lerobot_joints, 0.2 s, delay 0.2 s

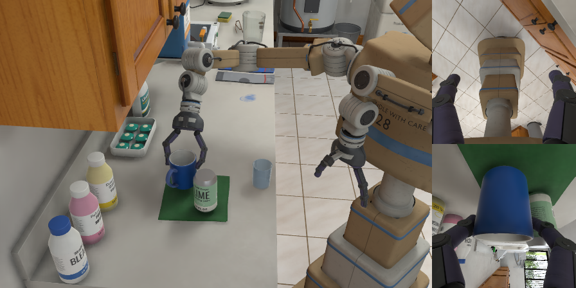R joints 68 61 -50 76 -72 4 -30, 525 -407 1018, 49 41 -77, -64 77 0, 71, tips 0 -45 146, 0 43 146. L joints 113 -16 -90 89 -84 22 -74, 282 -36 1044, 0 0 -100, 0 -100 0, 126, tips 0 75 146, 0 -74 147. Torso joints 539. Camera 1045 391 1777, -51 -63 -59, -78 63 0
{"right_j1.pos": 68.4, "right_j2.pos": 61.4, "right_j3.pos": -49.7, "right_j4.pos": 75.9, "right_j5.pos": -72.4, "right_j6.pos": 4.4, "right_j7.pos": -30.2, "right_grip.pos": 56, "right_thumb_x.pos": 0.0, "right_thumb_y.pos": -44.5, "right_thumb_z.pos": 146.2, "right_index_x.pos": 0.0, "right_index_y.pos": 42.9, "right_index_z.pos": 146.4, "left_j1.pos": 113.2, "left_j2.pos": -15.9, "left_j3.pos": -90.2, "left_j4.pos": 89.3, "left_j5.pos": -83.6, "left_j6.pos": 21.5, "left_j7.pos": -73.6, "left_grip.pos": 100, "left_thumb_x.pos": 0.0, "left_thumb_y.pos": 74.6, "left_thumb_z.pos": 146.0, "left_index_x.pos": 0.0, "left_index_y.pos": -74.1, "left_index_z.pos": 146.5, "t1.pos": 539.2}

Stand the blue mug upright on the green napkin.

{"right_j1.pos": 67.1, "right_j2.pos": 60.7, "right_j3.pos": -50.0, "right_j4.pos": 75.4, "right_j5.pos": -70.7, "right_j6.pos": 3.8, "right_j7.pos": -30.7, "right_grip.pos": 45, "right_thumb_x.pos": 0.0, "right_thumb_y.pos": -24.7, "right_thumb_z.pos": 144.0, "right_index_x.pos": 0.0, "right_index_y.pos": 12.7, "right_index_z.pos": 140.3, "left_j1.pos": 113.2, "left_j2.pos": -15.9, "left_j3.pos": -90.2, "left_j4.pos": 89.3, "left_j5.pos": -83.6, "left_j6.pos": 21.5, "left_j7.pos": -73.6, "left_grip.pos": 100, "left_thumb_x.pos": 0.0, "left_thumb_y.pos": 74.6, "left_thumb_z.pos": 146.0, "left_index_x.pos": 0.0, "left_index_y.pos": -74.1, "left_index_z.pos": 146.5, "t1.pos": 539.3}
